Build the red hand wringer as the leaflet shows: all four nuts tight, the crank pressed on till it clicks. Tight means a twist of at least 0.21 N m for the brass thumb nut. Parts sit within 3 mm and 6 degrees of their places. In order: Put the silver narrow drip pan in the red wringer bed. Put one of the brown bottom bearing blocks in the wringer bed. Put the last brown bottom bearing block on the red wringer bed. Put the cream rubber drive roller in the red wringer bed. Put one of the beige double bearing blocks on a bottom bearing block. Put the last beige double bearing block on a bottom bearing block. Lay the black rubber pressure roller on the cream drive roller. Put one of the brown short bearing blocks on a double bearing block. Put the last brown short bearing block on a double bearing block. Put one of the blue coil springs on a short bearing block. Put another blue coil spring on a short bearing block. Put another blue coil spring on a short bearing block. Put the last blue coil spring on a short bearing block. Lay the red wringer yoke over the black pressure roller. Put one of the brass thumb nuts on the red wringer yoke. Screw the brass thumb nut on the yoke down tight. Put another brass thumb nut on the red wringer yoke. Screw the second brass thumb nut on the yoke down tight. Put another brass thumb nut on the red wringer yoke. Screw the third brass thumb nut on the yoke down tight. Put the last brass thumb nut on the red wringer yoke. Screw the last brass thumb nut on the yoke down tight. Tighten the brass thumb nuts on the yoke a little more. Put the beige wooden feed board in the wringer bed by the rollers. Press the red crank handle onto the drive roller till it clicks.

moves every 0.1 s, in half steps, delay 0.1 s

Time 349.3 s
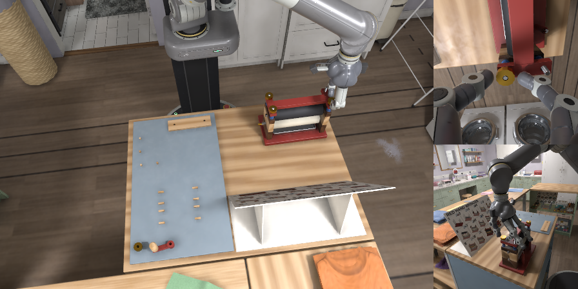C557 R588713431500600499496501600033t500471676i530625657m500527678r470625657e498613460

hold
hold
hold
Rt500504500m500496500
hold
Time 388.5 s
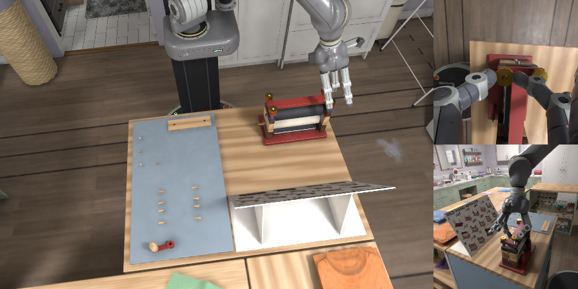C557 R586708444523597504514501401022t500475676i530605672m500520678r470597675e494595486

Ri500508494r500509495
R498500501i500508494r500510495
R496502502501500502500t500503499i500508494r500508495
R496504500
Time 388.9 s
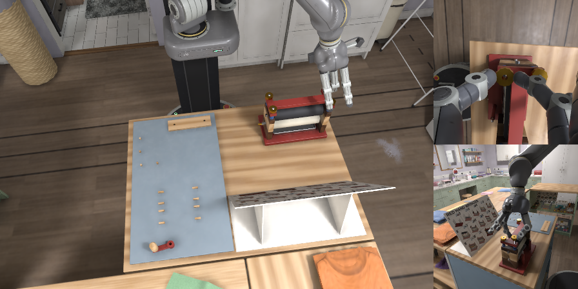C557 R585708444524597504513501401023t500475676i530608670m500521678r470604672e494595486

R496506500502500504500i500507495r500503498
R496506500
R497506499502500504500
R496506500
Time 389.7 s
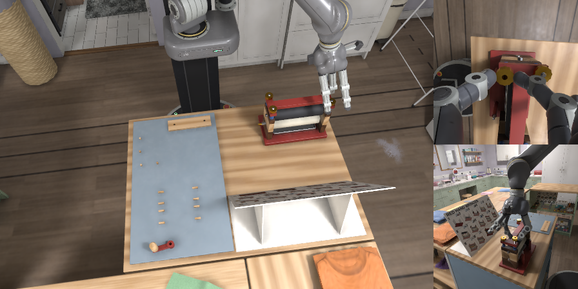C557 R584711444520598506513503401023t500475676i530616665m500521678r470609668e495596485

R500502500t500501499m500497499r500501500
R502506499t500501500m500499500r500501500
R502506499t500499500m500501500r500499500
R500506500
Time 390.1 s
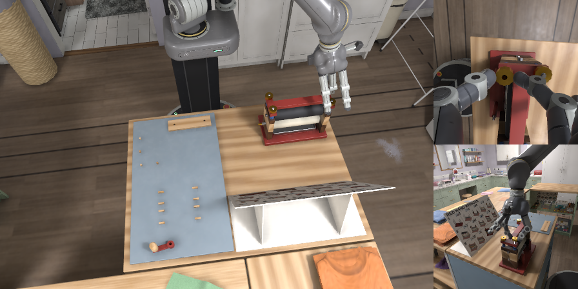C557 R584711444520598506513503401024t500474676i530616665m500521678r470611668e496596485

hold
R501500502t500501500i500503498m500501500r500506496
Ri500506495r500510494
Rm500501500r500510493
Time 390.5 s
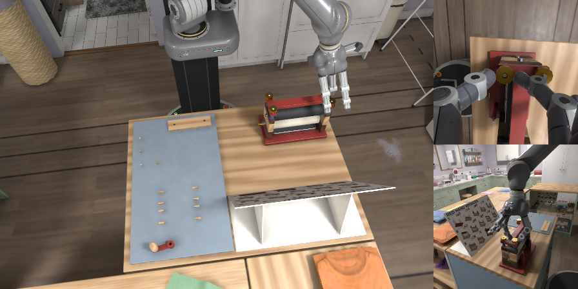C557 R584712444520598505513503401025t500474676i530616664m500522678r470610668e496596485

Rt500497500i500505495m500505500r500509493
Rt500495500i500504496m500506500
Rt500496500i500504496r500508493
Ri500505496r500505496
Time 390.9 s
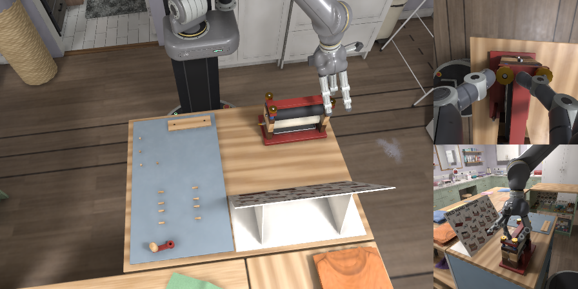C557 R585712444520598505513503401030t500472676i530619662m500526678r470620661e496597485

Rr500503497
R501502502499500507500i500505496
R503502501495500513500i500502498
R507504501493500518500
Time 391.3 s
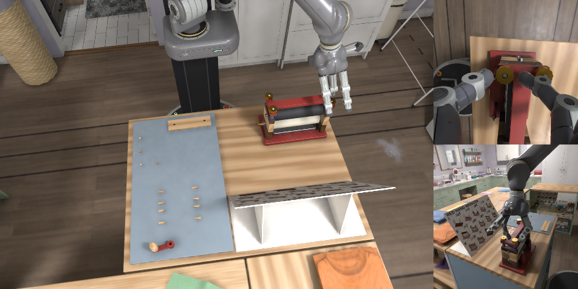C557 R584712445518598505513503401035t500470676i530624658m500528678r470624657e497597485

R505504502494500522500i500501499
R503504501495500519500i500503497
R502502499496500515500i500503497
hold
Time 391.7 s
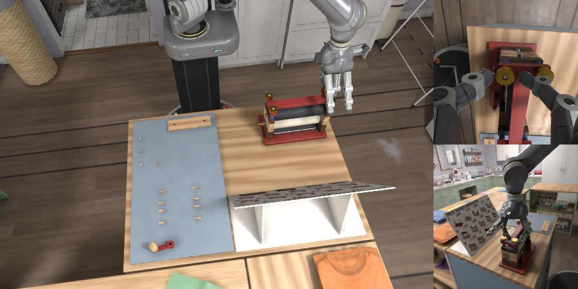C557 R585713445504600501513501401035t500470676i530623659m500528678r470625657e504600485

R501500502
hold
hold
Rt500505500i500502498m500495500
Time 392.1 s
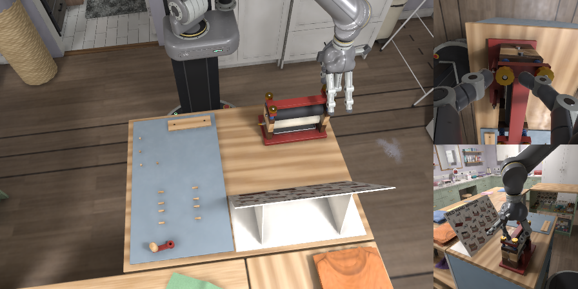C557 R585713445500600500513500401035t500470676i530622659m500528678r470625657e506601485

Rt500506500m500494500
hold
Rt500503499m500495499
Rt500509497i500500499m500486495r500495504
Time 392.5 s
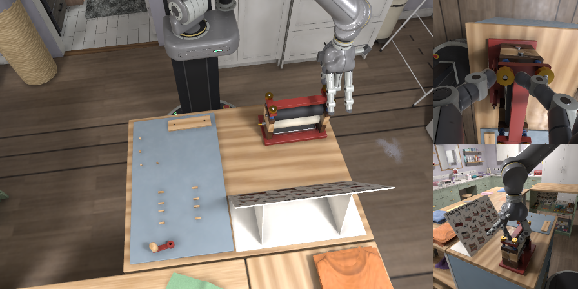C557 R585713445500600500513500401025t500475676i530621660m500523678r470625657e506601485

R497500499t500513495i500496504m500481492r500493506
R497500499500508500500i500493506m500483493r500492506
R498498501500544500500t500513496i500493505m500483494r500492506
R498498501500580500500t500514495i500493505m500481493r500492506
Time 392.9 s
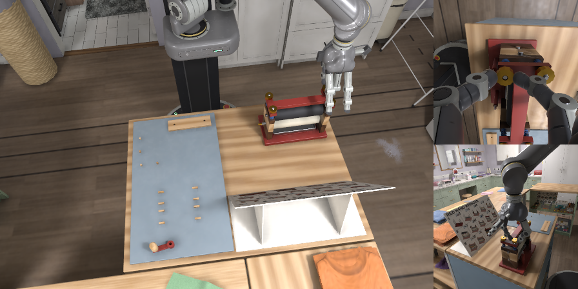C557 R585713445500600500506500400021t500476675i530615665m500520677r470617663e506601485

R496500502500596500500i500493504m500480492r500492505
R496500502500598500500i500493504m500480493r500492505
R496500502500598500500t500512496i500493504m500481493r500492505
R496500502500600500500i500492504m500482493r500492505
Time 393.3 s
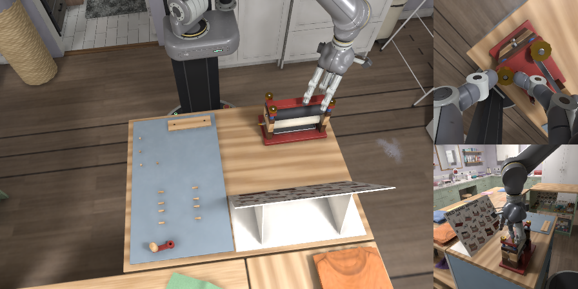C557 R585713445501600500437501422021t500477675i530606671m500521678r470607669e508600489

R496500502500600500500i500493504m500483493r500492505
R496500502501598502500t500511496i500494503m500484494r500492504
R498500501501598502500i500495502m500485495
R498500501500598500500t500510497r500496502
